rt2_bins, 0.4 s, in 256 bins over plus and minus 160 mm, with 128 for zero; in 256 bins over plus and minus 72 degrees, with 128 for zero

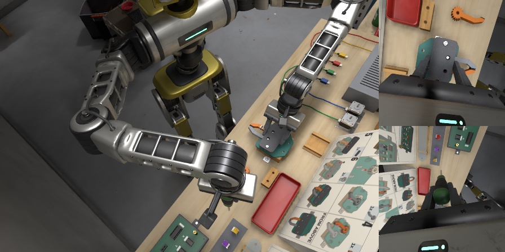R 533 -180 275, -1 0 -100, -72 -70 0, 29. L 407 96 69, 12 -35 -93, -94 -34 0, 55. Base. Camera 661 -258 881, -49 14 -86, 50 85 -15

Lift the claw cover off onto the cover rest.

0 128 128 128 128 128 128 255 128 128 131 128 128 128 150 128 128 128
